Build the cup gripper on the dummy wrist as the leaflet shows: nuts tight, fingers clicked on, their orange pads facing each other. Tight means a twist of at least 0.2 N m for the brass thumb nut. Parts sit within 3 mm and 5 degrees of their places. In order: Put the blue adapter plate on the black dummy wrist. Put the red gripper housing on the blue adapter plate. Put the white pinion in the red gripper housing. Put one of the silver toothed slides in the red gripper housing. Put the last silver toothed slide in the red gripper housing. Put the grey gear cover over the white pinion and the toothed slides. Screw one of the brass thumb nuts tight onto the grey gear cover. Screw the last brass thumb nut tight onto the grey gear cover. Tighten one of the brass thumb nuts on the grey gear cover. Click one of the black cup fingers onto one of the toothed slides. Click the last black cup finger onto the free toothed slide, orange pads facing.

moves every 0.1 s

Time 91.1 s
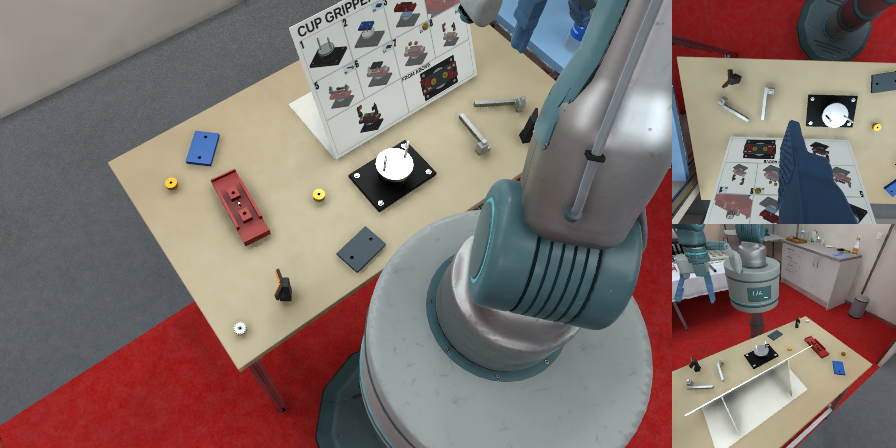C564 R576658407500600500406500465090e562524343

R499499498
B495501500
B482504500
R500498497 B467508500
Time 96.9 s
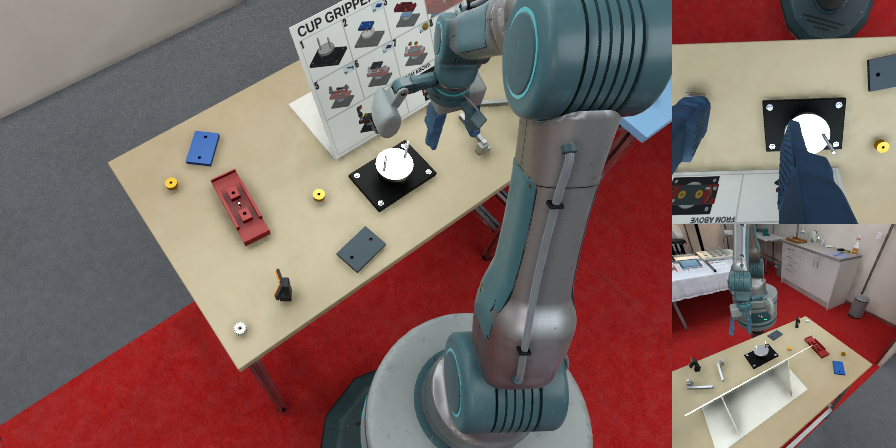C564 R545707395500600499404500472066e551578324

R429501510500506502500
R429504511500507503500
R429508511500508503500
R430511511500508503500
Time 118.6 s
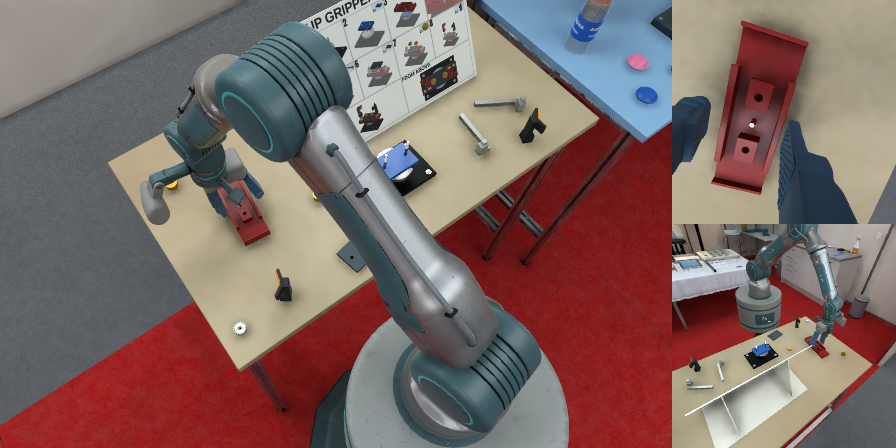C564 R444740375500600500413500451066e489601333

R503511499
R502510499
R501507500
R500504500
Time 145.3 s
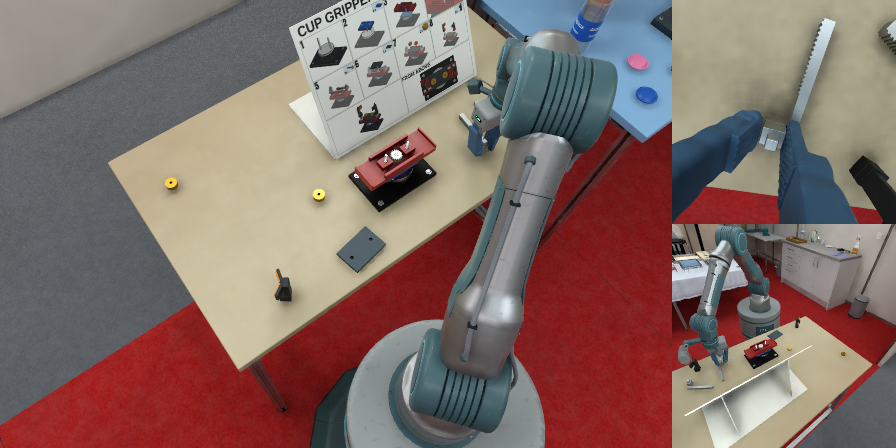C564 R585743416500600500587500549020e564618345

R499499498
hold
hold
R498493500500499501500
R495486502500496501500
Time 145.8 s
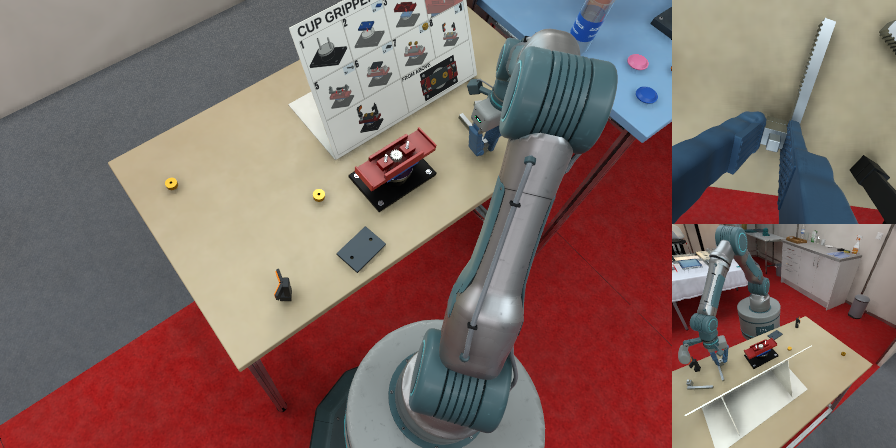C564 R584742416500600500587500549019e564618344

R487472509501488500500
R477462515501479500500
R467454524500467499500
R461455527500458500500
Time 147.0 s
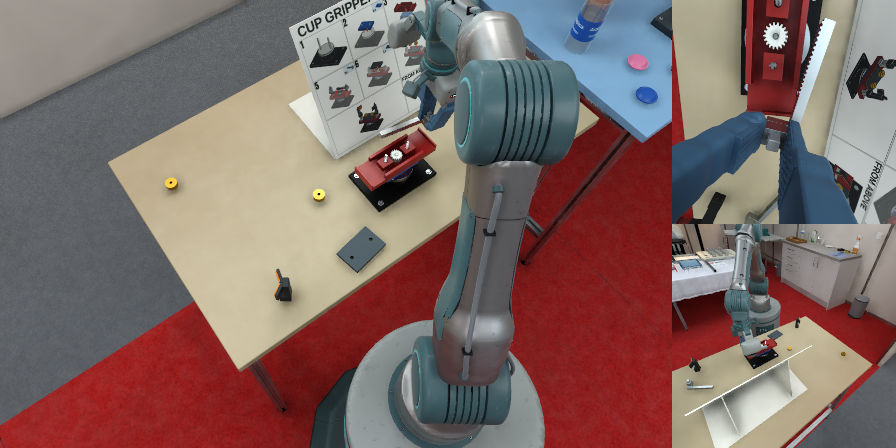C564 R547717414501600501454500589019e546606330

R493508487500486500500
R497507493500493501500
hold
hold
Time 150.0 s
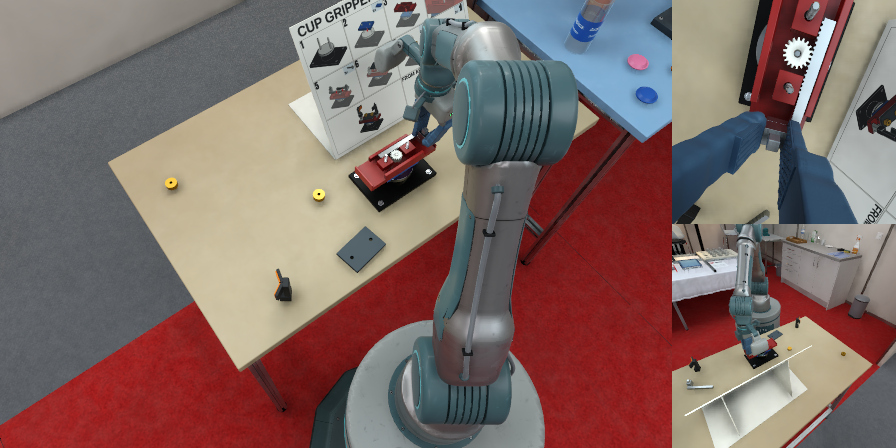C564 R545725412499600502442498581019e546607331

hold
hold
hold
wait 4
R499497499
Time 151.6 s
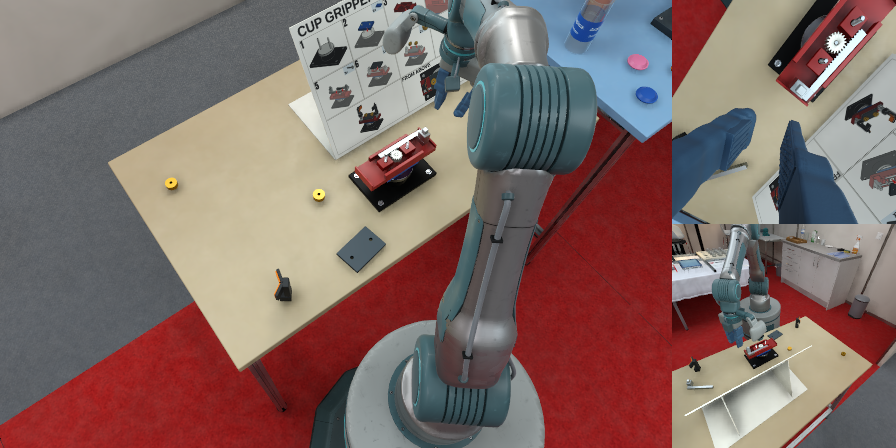C564 R554707416498600502415497552028e549605328

R545497519499452499500
R547497521499452499500
R546497522500452499500
R545498521501452499500
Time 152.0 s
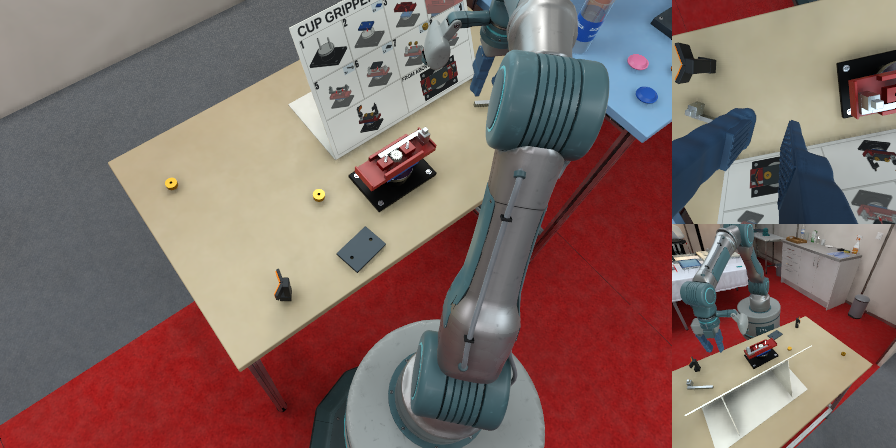C564 R575706426498600500402498480028e557611337

R545502522501451499500
R545509522501451499500
R544522522500452498500
R541533520501452498500
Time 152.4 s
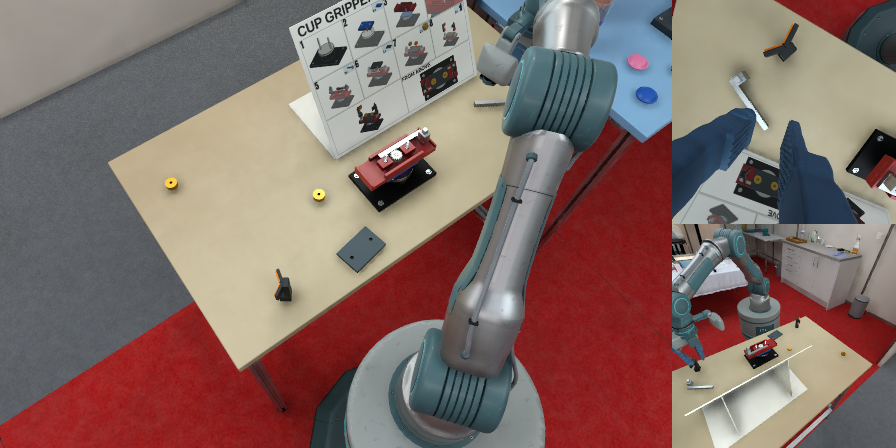C564 R593712435499600499436498423028e565621347

R536541516501453499500
R531542512501455499500
R525537509501462499500
R519530508501469499500
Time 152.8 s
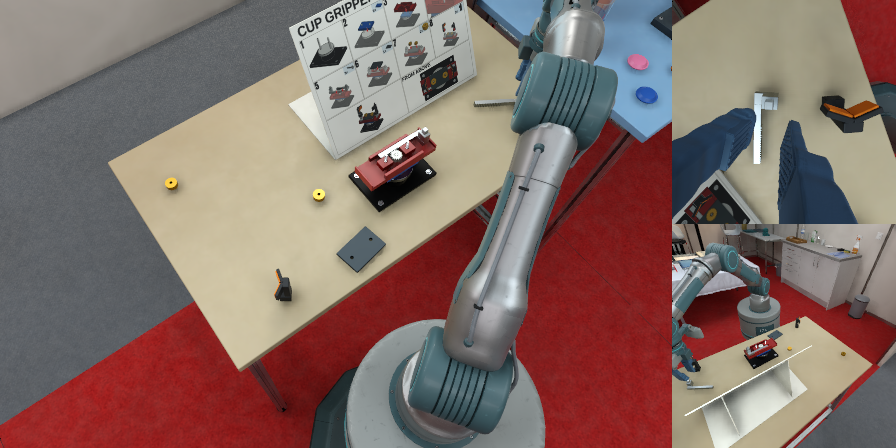C564 R604727440499600499484499401028e573632356

R513520506502479499500
R508513503501487499500
R503504500501494499500
hold
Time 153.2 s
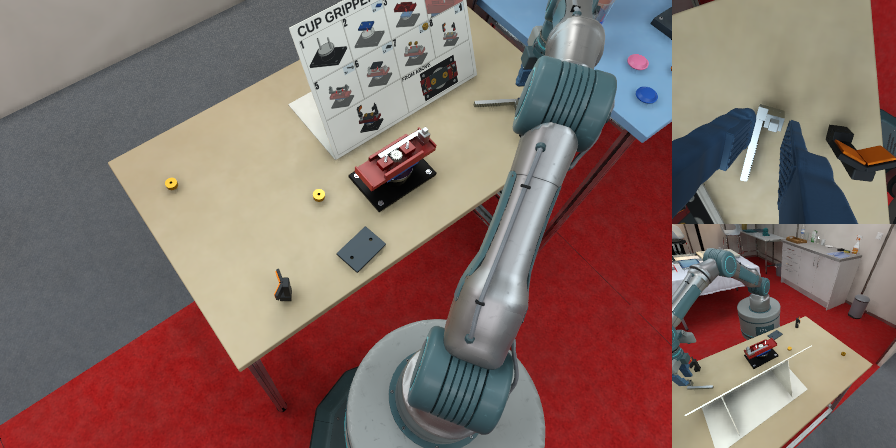C564 R608733442500600500507500400028e576637359

hold
R500498499500500500500
hold
R500500499
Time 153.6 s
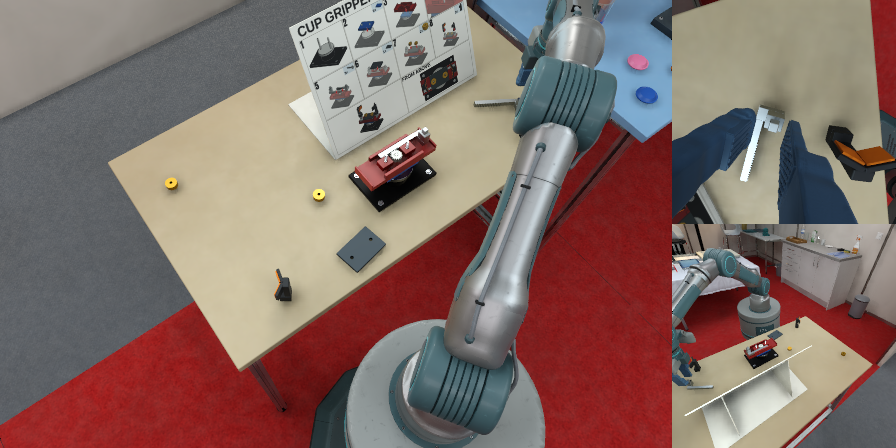C564 R609733442500600500507500400028e576637359

R499502498
R499505497
R500507497
R500510497
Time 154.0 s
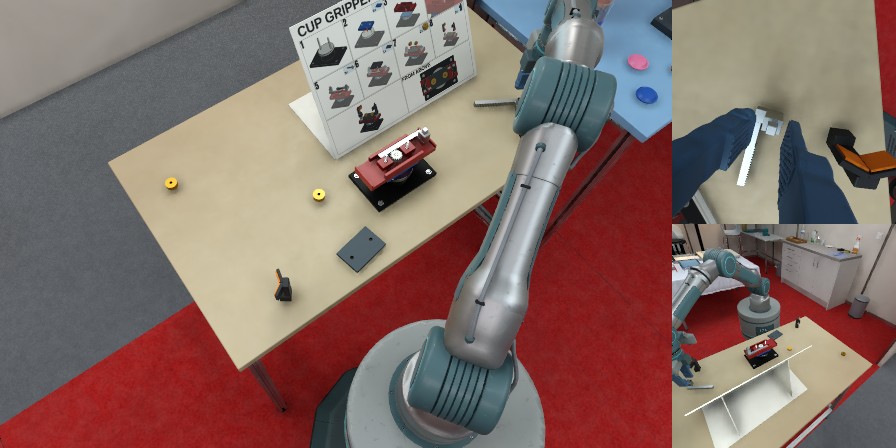C564 R609736442500600500507500400028e576637359

R500514498
R499515499
R499513499
R500508499
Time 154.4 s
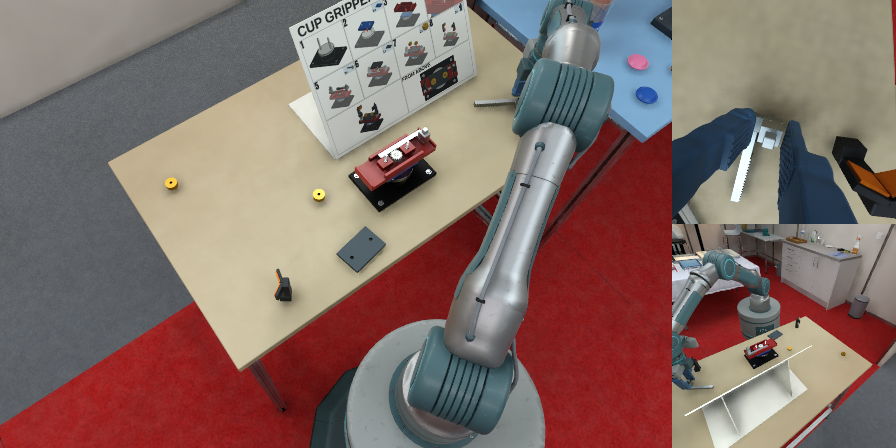C564 R609742442500600500507500400028e576640360

R500504498
R500501498501500500472
R499499500
hold
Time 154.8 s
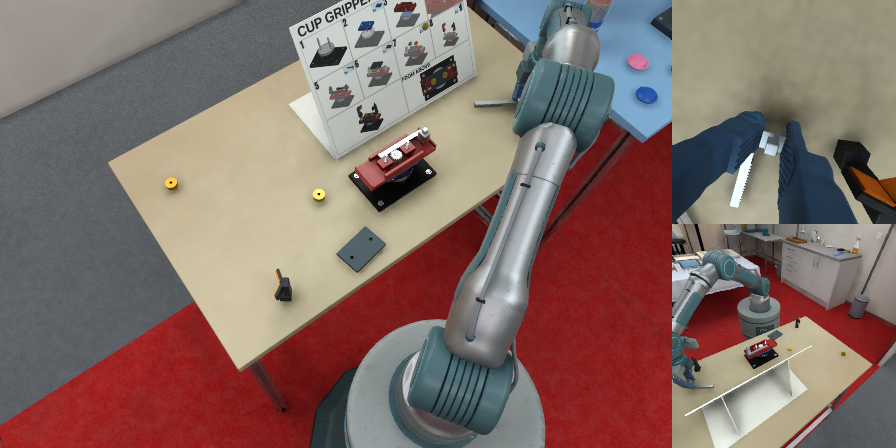C564 R609743442500600500507500400020e577640360

hold
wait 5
R499497499
hold
hold
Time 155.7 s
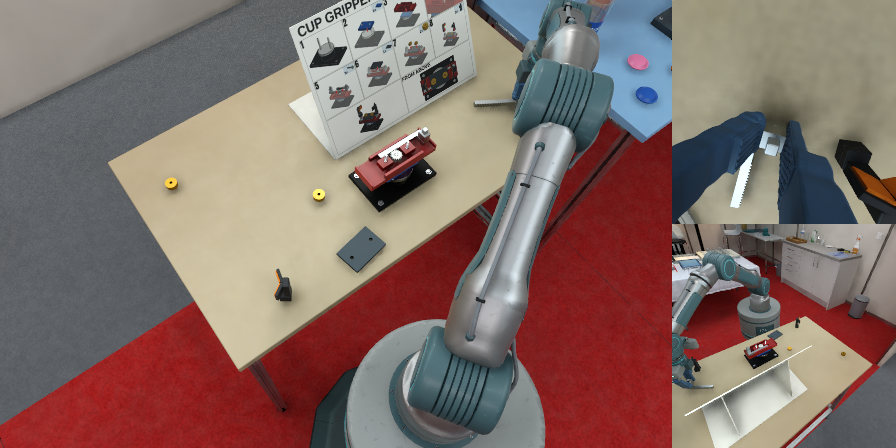C564 R609743442500600500507500400019e577640360

hold
R500493499
R500486499
R498473498500501500500
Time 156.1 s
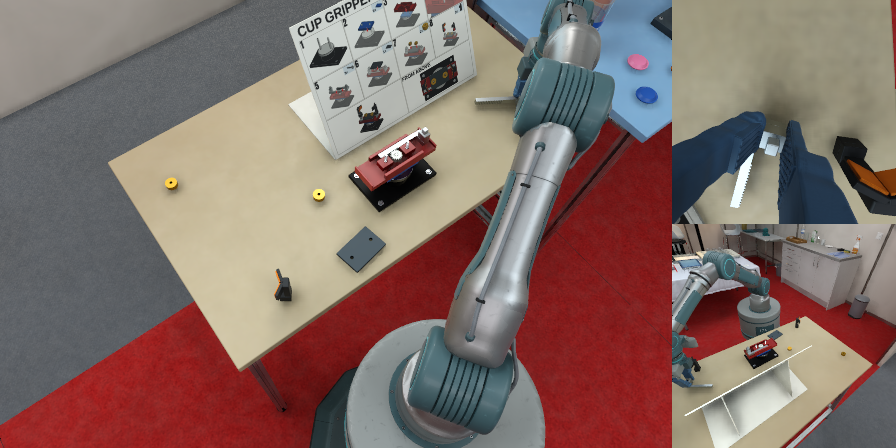C564 R609740442500600500507500400019e576639360

R495463496500503500500
R486453491500510500500
R475450483500518500500
R459449476500528500500
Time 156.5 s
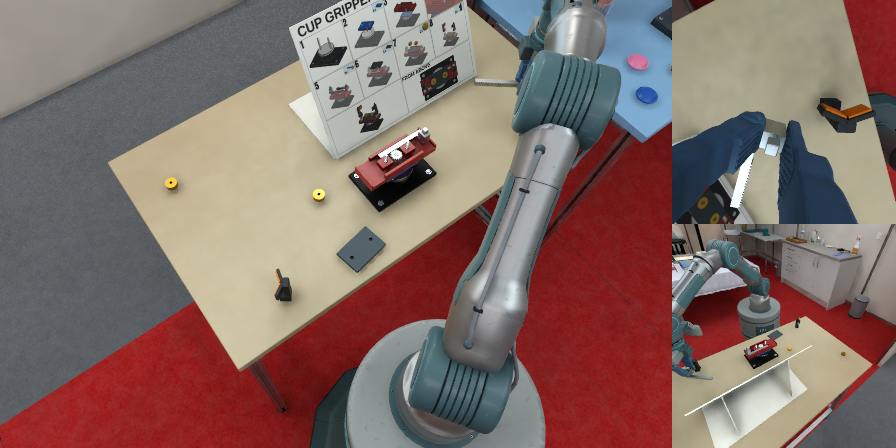C564 R604725439500600501493501400019e572629354

R448450471499536500500
R441457469499541501500
R441467467499544501500
R441482466499546501500
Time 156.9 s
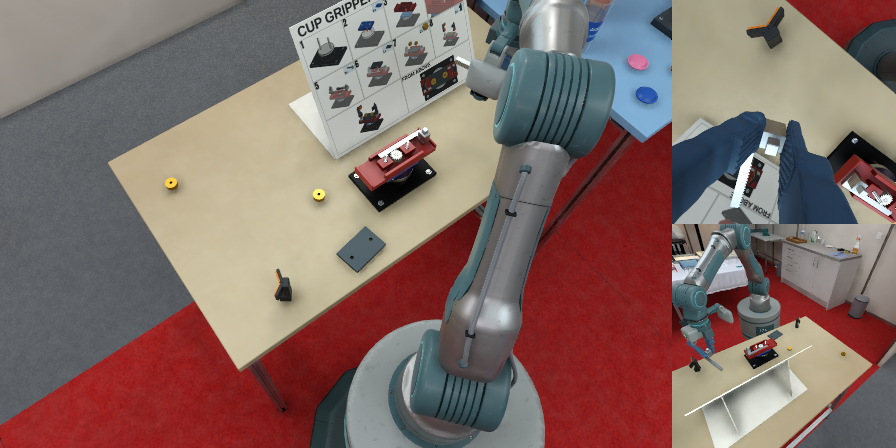C564 R579707426501600500436501423019e560613339

R441493465500546501500
R441499467500546502500
R443500468500546502500
R445499469500546501500
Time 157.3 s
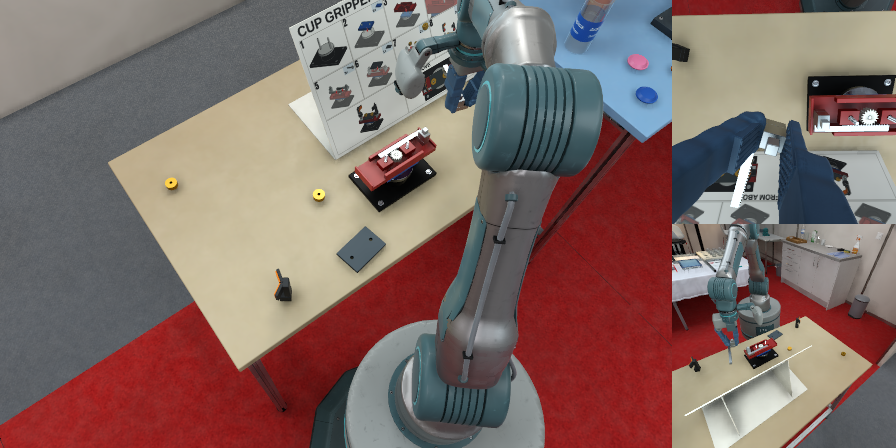C564 R556707413501600500403501477019e550605327

R445499468500545501500
R443499466500545501500
R442501466500545501500
R444500469500544501500
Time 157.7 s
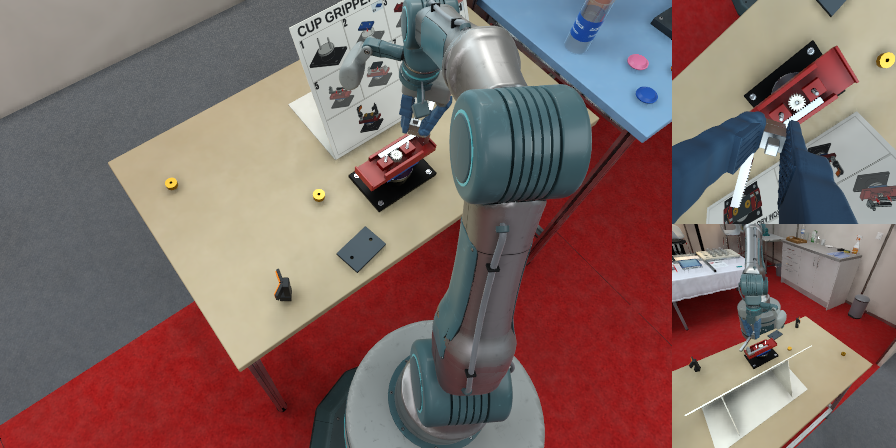C564 R534707401501600500408501539019e543600317

R450501472500542501500
R460510476500536501500
R469522481500528501500
R479528487500519501500
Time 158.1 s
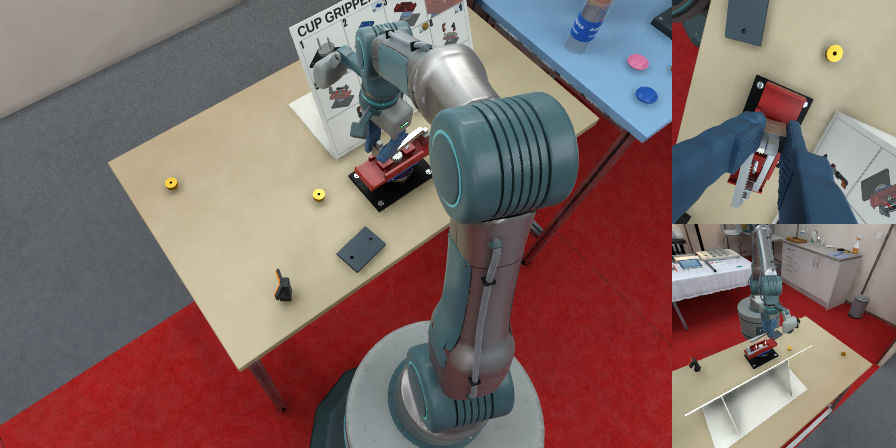C564 R519713392501600500435500576019e538599312

R488526492500512501500
R495518495
R498510498
R499504499
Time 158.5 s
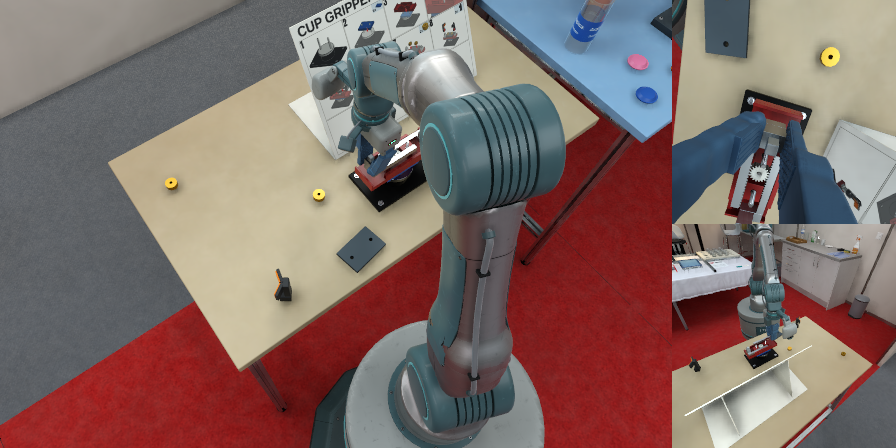C564 R516720391500600500441500580019e536600315

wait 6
R501499499
hold
hold
hold
R500500499
R500503498501501500500
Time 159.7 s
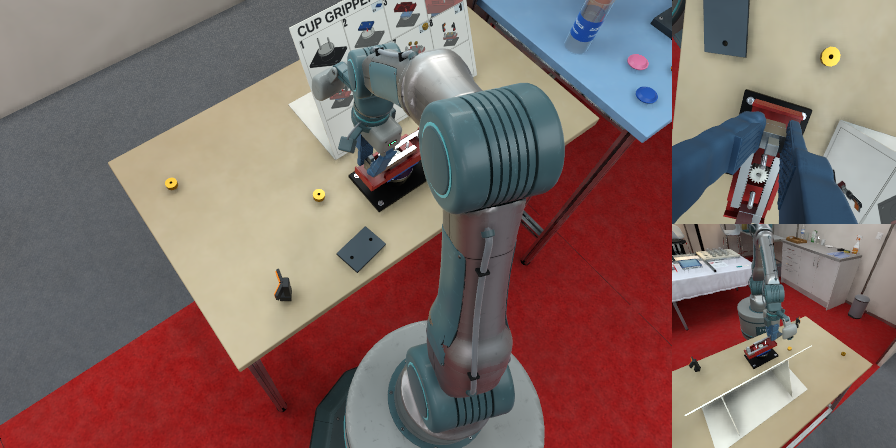C564 R516720391500600500440500580019e536600316

R500504498
R500503498
R499502498
R499502498
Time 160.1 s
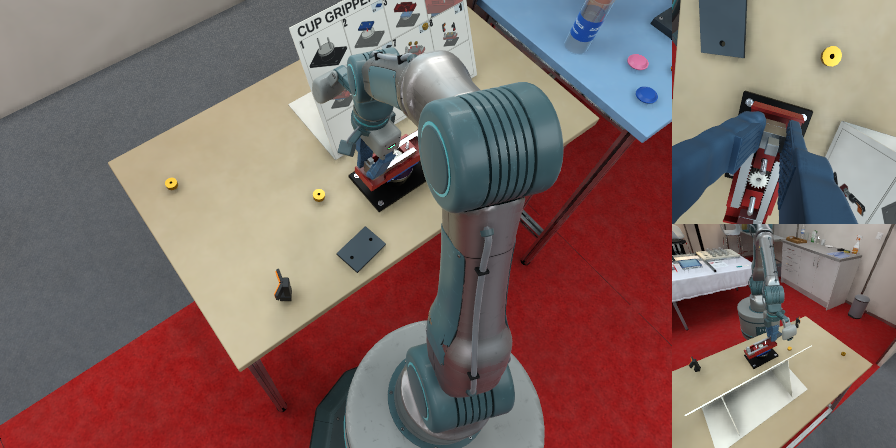C564 R516722391500600501441499581019e536600316

R500502498
hold
hold
hold
R500499499
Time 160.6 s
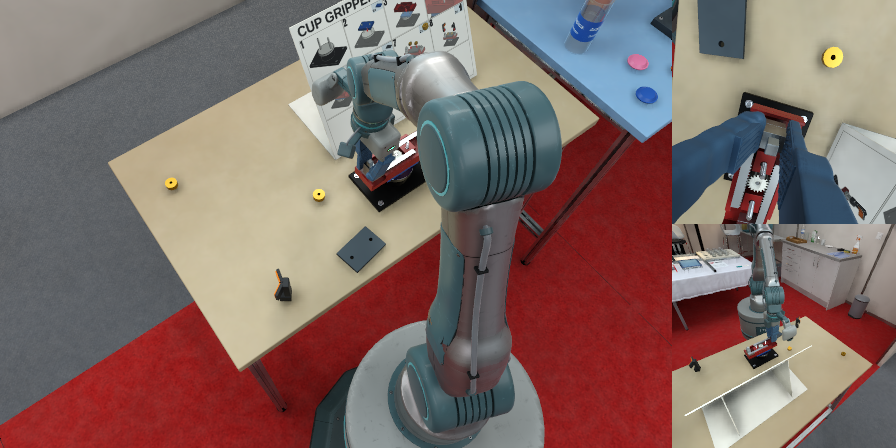C564 R516723390500600501441499581019e536601316

R500500499501500500500
R499502500
R499503500
R500503500
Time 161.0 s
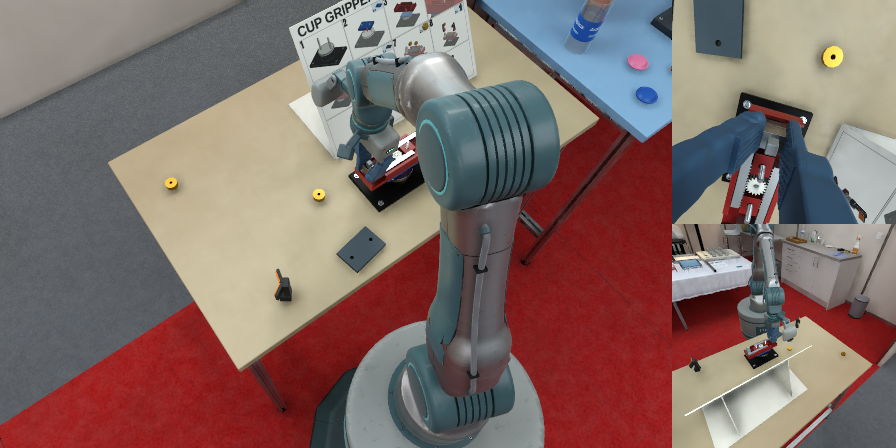C564 R516724391500600502441498581019e536601317

R501502499
hold
R500500499
hold
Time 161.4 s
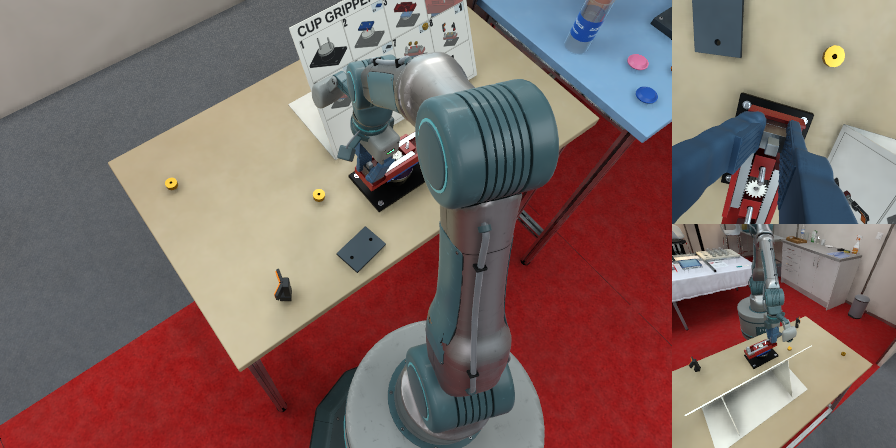C564 R516725391500600502441498581019e536601317

hold
hold
R500499499500500500515
R500499499500500500509
hold
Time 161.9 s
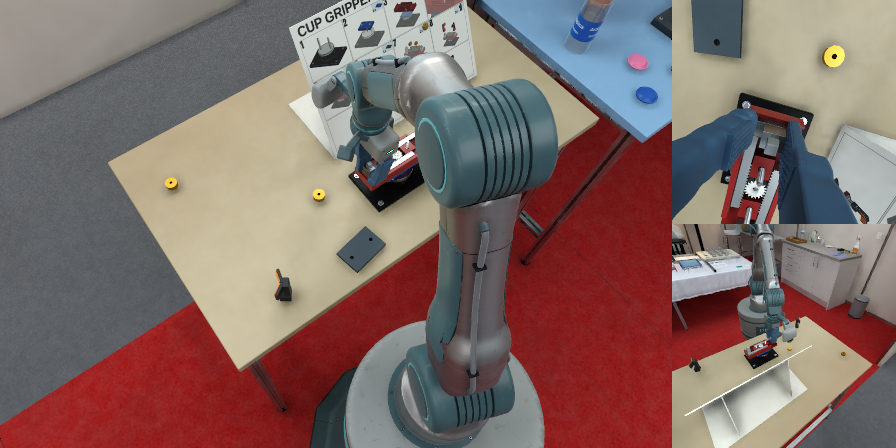C564 R516725391500600502441498581027e535601318

hold
hold
hold
R500498500
R499497500
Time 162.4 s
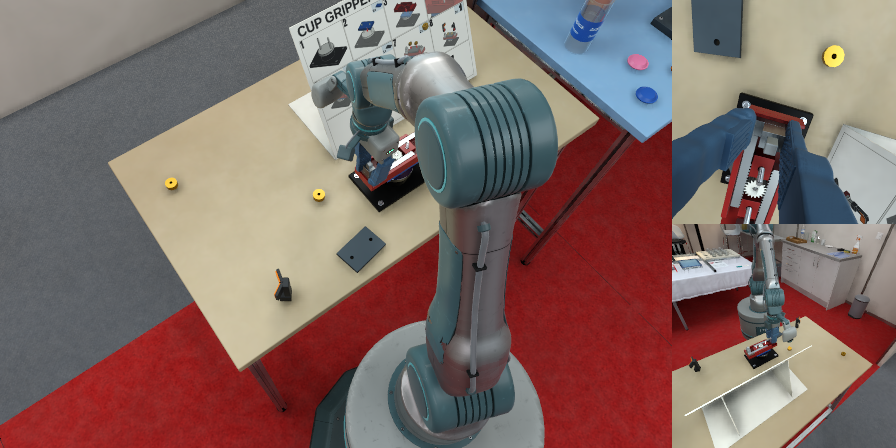C564 R516725391500600502441498581028e535601318

R499493499
R500487498
R500476495
R500468492501499501500
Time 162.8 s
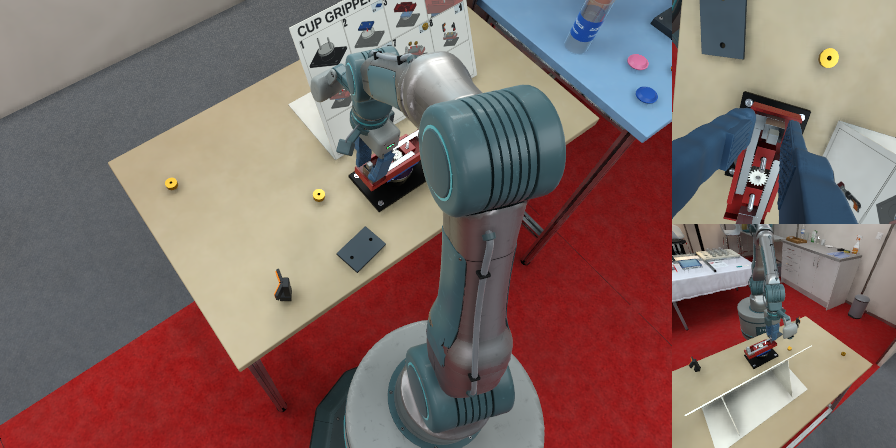C564 R516720390500600502441498581028e536600315

R497470485501498501500
R494481478501497501538
R491498470501496501500
R491513465502495502500
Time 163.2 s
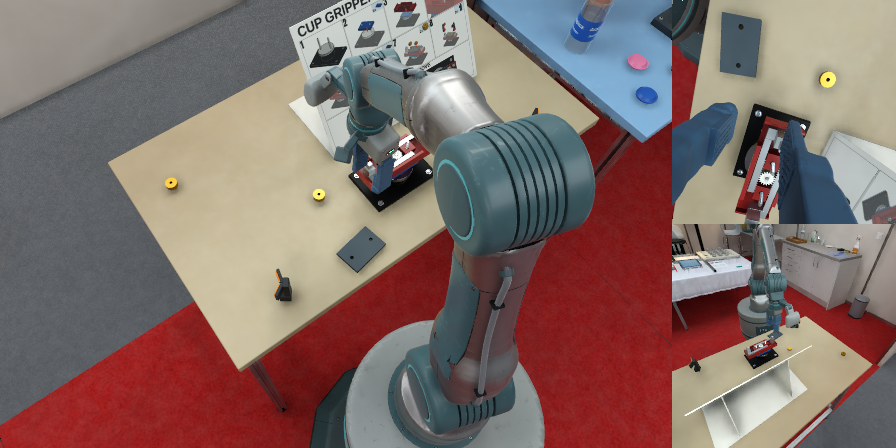C564 R513714381498600504437496578057e538597304

R492529462502494503500
R494540463502494503500
R494546468502495503500
R494545473502496502500
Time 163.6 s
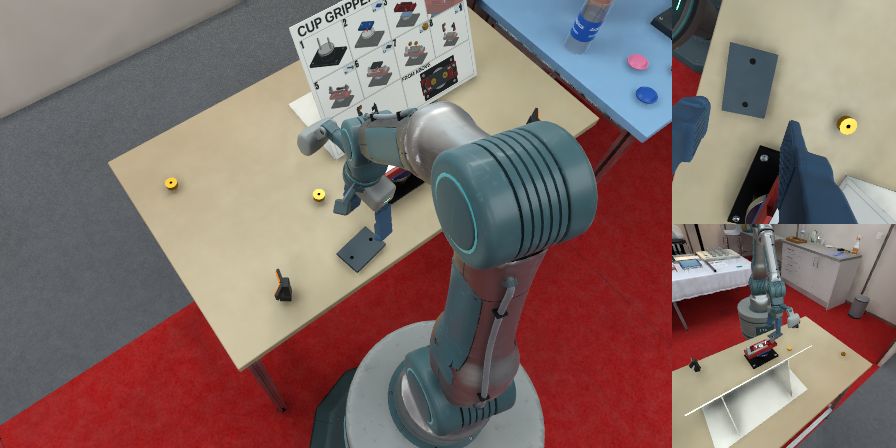C564 R510730367494600507432491573066e538596301

R495537479502496502500
R496528483501497502500
R498517488
R498510491500499501500
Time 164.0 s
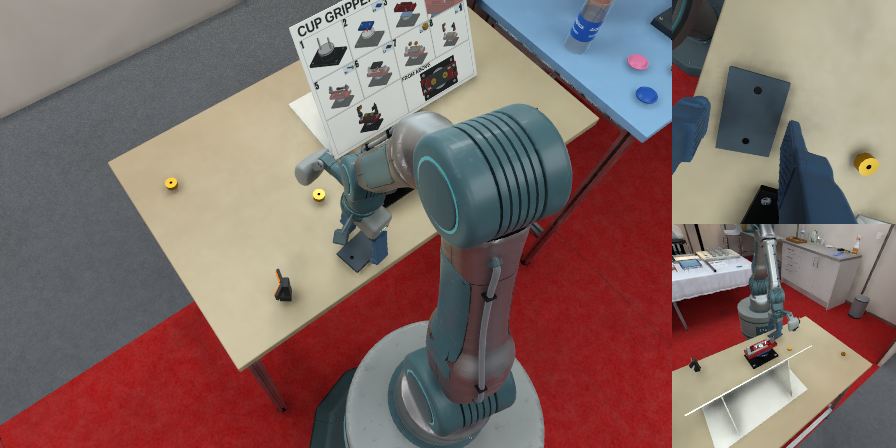C564 R509741361492599508429488570066e535598307

hold
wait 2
R501499499
hold
R501500499
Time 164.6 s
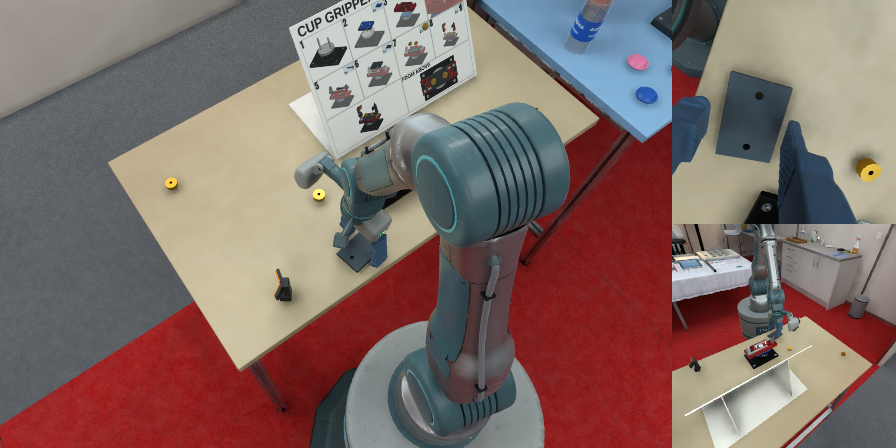C564 R508741361491599508429488570066e534598307

R500502500
R500504500
R501505500
R501504499
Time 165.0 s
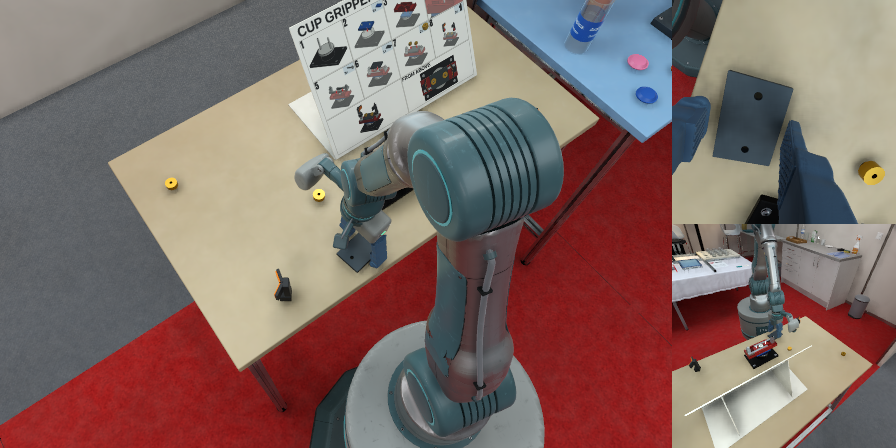C564 R508743361491599508429488570066e534598309

R501504498
R500503498
R500503499
R500502500
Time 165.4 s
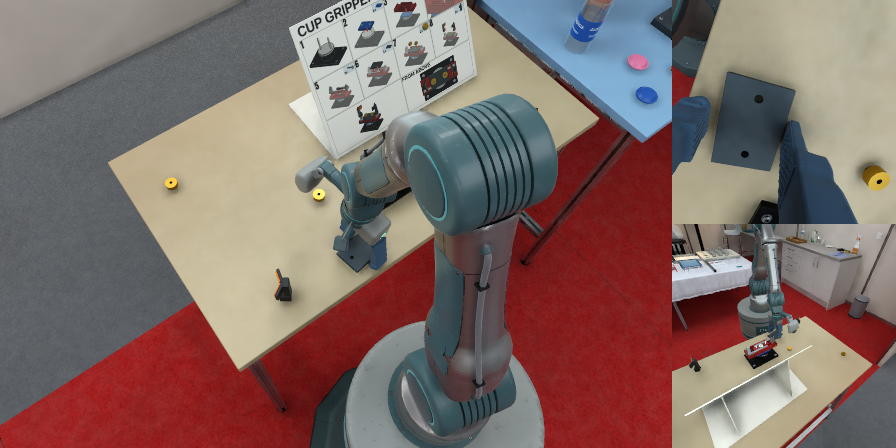C564 R508745361491599508429488570066e533599311

hold
R501500499501500500460
R502499498501500500460
R502499497500500500460
